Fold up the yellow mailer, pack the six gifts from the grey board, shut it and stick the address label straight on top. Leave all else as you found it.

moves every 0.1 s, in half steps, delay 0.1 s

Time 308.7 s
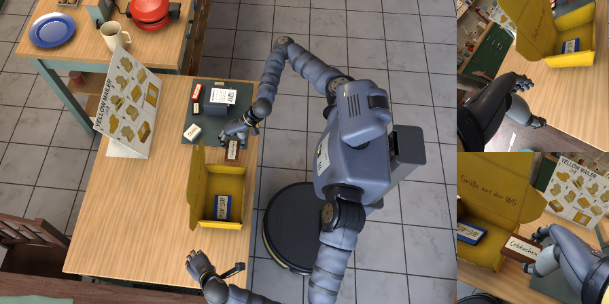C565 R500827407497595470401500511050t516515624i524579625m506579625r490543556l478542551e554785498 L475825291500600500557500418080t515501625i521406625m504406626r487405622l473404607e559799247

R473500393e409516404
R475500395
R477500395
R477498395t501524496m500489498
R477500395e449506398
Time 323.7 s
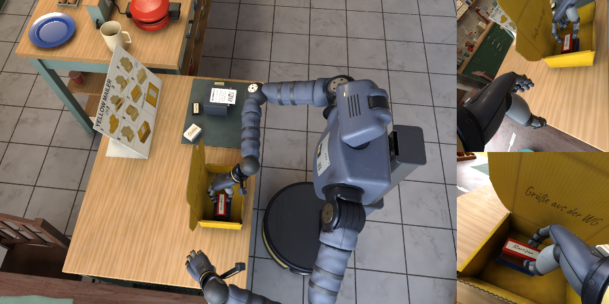C565 R488845359497595469400500510037t515520624i524572625m506572626r490543556l478542551e525799453 L475825291500600500557500418080t515501625i521406625m504406626r487405622l473404607e559799247

Rt500499500m500502499r500498506l500499504
Ri500501500r500499504l501498504
Rl500499504
Rr500500502l501499504
Rr500500502
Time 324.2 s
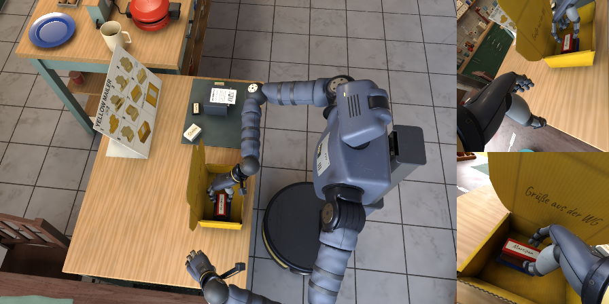C565 R488845359497595469400500510042t515518624i524575625m506575625r490540562l478539557e525799453 L475825291500600500557500418080t515501625i521406625m504406626r487405622l473404607e559799247

R502488500r500500502
R502462498r500500502
R502438504502502500500i500501500m500501500r500500502
R505422516504504500500
R508430542506510500500t500498500i500503500m500503500e493458524
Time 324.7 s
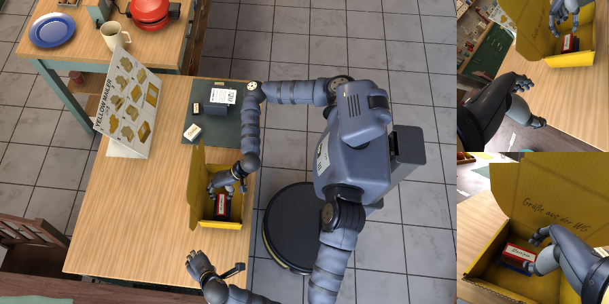C565 R488833360497595470401500511043t515518624i524575625m506576625r490540565l479539559e523794453 L475825291500600500557500418080t515501625i521406625m504406626r487405622l473404607e559799247

R512460576508516498500i500502500m500502500e506468546
R517488597510520496500t500496500i500504500m500503500e517480557
R519500605512522495500
R519504607512522495500t500496500i500504500m500504500
R519504605512522495500
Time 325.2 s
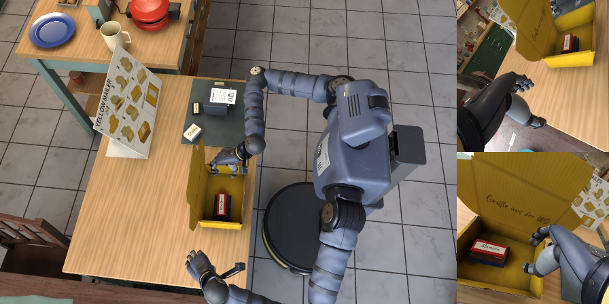C565 R492828382494597478404501527050t515515624i524580625m506579625r490540566l479539559e526789465 L475825291500600500557500418080t515501625i521406625m504406626r487405622l473404607e559799247

R515504603514524495500t500496500i500503500m500504500e533490561
R509504604514524495500e533482557
R491504601512522495500t500496500i500503500m500503500
R468502596510520496500i500503500
R448500587510518496500t500497500i500503500m500503500
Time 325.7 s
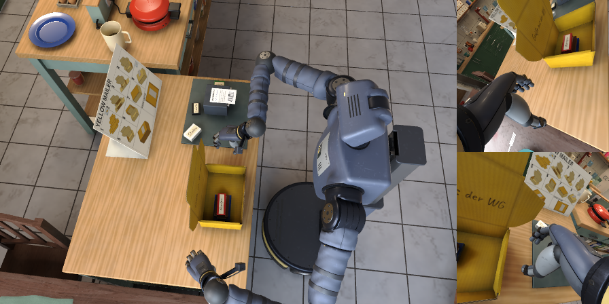C565 R493829410495599489411500546060t514509625i524584625m506584625r490540566l479539559e535786481 L475825291500600500557500418080t515501625i521406625m504406626r487405622l473404607e559800247

R432500577508514496500
R421498568506512496500t501498500i500502500m500502500e504480510
R417498562506512498500
R417500558506510498500t500498500i500502500m500502500
R417504556506510498500
